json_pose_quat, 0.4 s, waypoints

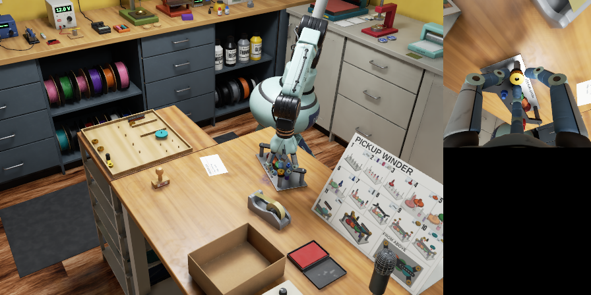R 115 -611 885, 0 0 -100, -99 12 0, 30, tips 0 -23 147, 20 12 146, -20 12 146. Base. Camera 527 -1807 1824, -40 73 -56, 88 48 1
{"arm": {"position": [0.115, -0.611, 0.885], "rotation": [0.000, -0.664, 0.748, -0.003], "gripper": 0.030, "thumb": [0.000, -0.023, 0.147], "index": [0.020, 0.012, 0.146], "middle": [-0.020, 0.012, 0.146]}, "base": [0.000, 0.000, 0.000]}

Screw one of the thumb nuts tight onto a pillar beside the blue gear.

{"arm": {"rotation": [-0.001, -0.911, 0.413, -0.006], "thumb": [0.000, -0.022, 0.147], "index": [0.020, 0.011, 0.147]}}
